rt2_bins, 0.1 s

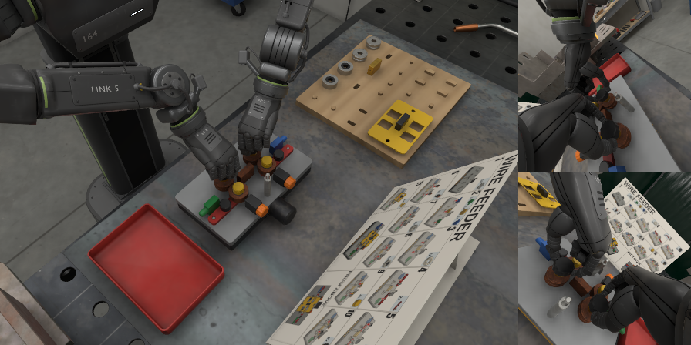R 514 -53 104, 0 0 -100, 98 19 0, 14, tips 13 20 104, 14 57 105, 6 36 59, -8 34 53, -17 33 48. L 508 34 103, 0 2 -100, -29 96 2, 14, tips 12 -22 104, 13 -60 104, 5 -37 60, -8 -34 53, -18 -33 48. Base. Camera 905 -338 778, -41 40 -82, 70 71 0

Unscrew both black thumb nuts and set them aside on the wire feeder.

0 128 128 128 128 129 157 254 128 128 128 128 128 128 128 128 128 128 128 128 128 128 127 128 128 128 129 128 158 255 128 127 128 128 128 128 128 128 127 128 128 127 128 128 127 128 128 128
